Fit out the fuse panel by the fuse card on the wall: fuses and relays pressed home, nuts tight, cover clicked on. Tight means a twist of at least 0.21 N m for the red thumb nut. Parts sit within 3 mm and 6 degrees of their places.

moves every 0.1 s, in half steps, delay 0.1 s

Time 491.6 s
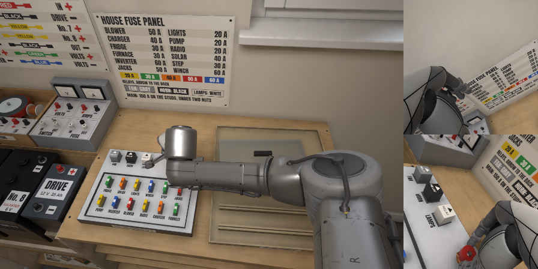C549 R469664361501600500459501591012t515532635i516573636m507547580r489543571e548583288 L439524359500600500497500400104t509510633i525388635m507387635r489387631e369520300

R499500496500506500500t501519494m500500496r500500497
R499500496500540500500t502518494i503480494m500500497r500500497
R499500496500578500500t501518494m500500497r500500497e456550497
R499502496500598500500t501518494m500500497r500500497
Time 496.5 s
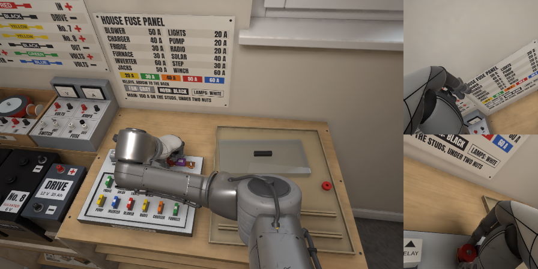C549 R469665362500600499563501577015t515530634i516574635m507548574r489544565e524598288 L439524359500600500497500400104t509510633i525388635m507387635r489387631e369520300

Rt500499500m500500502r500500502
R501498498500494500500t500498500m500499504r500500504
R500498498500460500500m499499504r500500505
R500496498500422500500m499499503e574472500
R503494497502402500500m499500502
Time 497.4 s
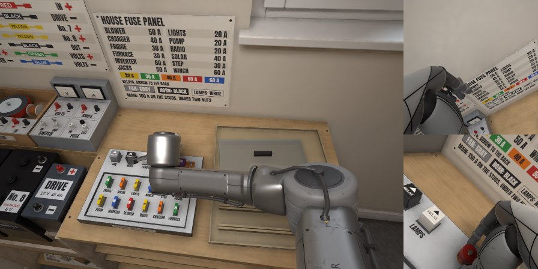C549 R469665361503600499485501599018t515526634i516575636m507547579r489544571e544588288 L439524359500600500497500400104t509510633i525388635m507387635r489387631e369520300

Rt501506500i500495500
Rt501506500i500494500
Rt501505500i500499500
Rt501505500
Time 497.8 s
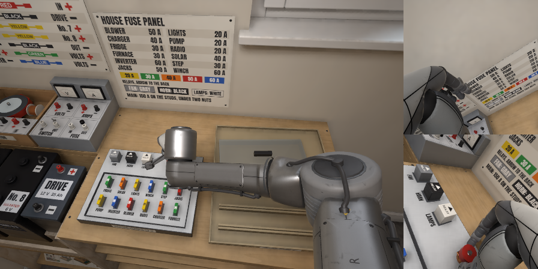C549 R469664361501600500459500591012t515531634i516572636m507547580r489544572e548583288 L439524359500600500497500400104t509510633i525388635m507387635r489387631e369520300

R500498498t500501499i500496499
Rt500507498i501488497m500500499r500500498
Rt501514495i503480494m500500496r500500497
Rt502520494i504477493r500500497
Rt502519494m500500497r500500497
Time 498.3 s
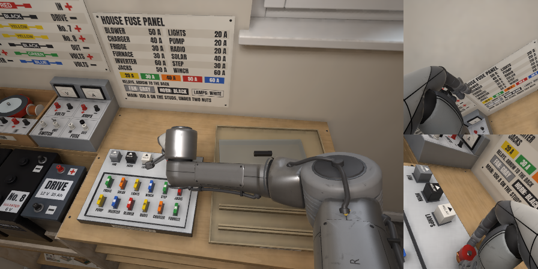C549 R469664361501600500459500591009t516533634i516570636m507547579r489544570e548584288 L439524359500600500497500400104t509510633i525388635m507387635r489387631e369520300

R499498496500522500500t502519493i503480493m500500497r500500497
R499500496500560500500t502519493m500500497r500500497
R499500496500590500500t502519494i502480493m500500497r500500497e446552499
R499500496500602498500t502519494m500500497r500501497
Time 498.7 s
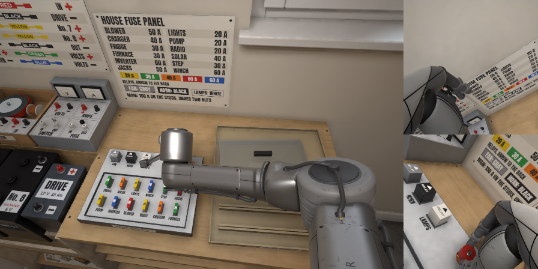C549 R469665361501600500477500597009t516533634i517570636m507547574r489544566e546588287 L439524359500600500497500400104t509510633i525388635m507387635r489387631e369520300

R499502496500602498500t502519494m500500497r500501497e407542509
R499502496500602498500t502519494m500500497r500501497
R499502494501580498500t501510497i502490497m500500499r500500499
R500502494501540496500t500501500i501500500m500500502r500499502
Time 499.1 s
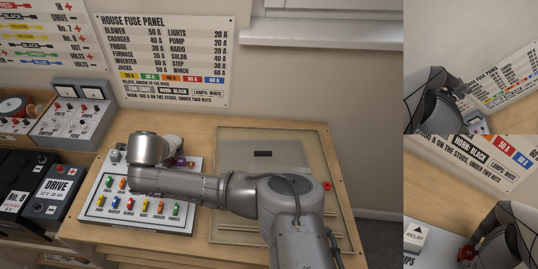C549 R469665362499600499549501587009t516533634i516569635m507547571r489545562e530597288 L439524359500600500497500400104t509510633i525388635m507387635r489387631e369520300

R501502496499512496500t500499500i500501500
hold
Rt500499500i499500500
Rt500499500
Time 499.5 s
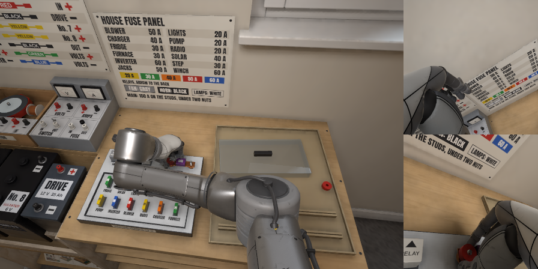C549 R469665362501600499564500577011t516532634i517572636m507547572r489544564e524599288 L439524359500600500497500400104t509510633i525388635m507387635r489387631e369520300

Rt499496500i500503500
hold
hold
Rm500500502r500500503
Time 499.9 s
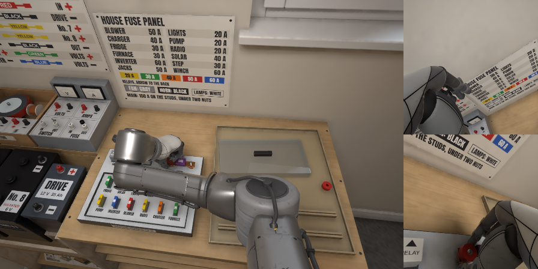C549 R469665362501600499563500577016t515528634i516575636m507547573r489544564e524599288 L439524359500600500497500400104t509510633i525388635m507387635r489387631e369520300

R501496498500478500500t500499500m500501504r500500505
R500496498500438502500r500500505e560478501
R501496498500410502500i500499500m500500502r500500504
R503496497500400502500m500500502e588458496
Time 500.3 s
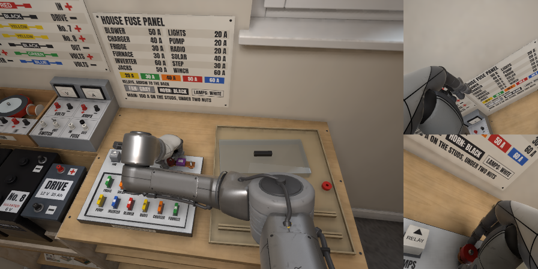C549 R469665362501600499539500592018t515527634i517575636m507548576r489544569e530597288 L439524359500600500497500400104t509510633i525388635m507387635r489387631e369520300

R503496497500398502500m500500502
R503494497500398502500m500500502
R503494497500420502500m500500502
R501494498500460502500
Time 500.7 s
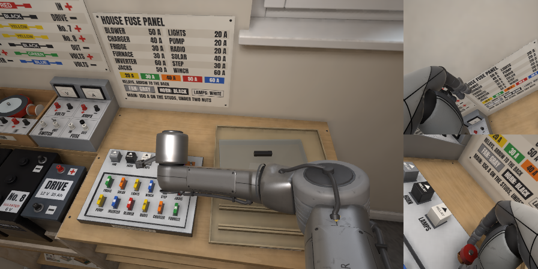C549 R469665361503600500468501595018t515527634i517575636m507548578r489544571e546588287 L439524359500600500497500400104t509510633i525388635m507387635r489387631e369520300

R500496498499488502500
R500498498499498502500m500499501
Re497494505
hold
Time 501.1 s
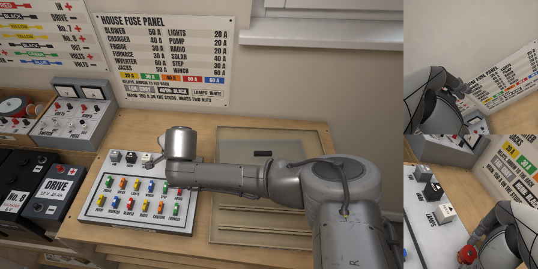C549 R469665361501600500458501591017t515527634i517575636m507547580r489544571e548584287 L439524359500600500497500400104t509510633i525388635m507387635r489387631e369520300

hold
R500496498
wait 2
R498498499
hold
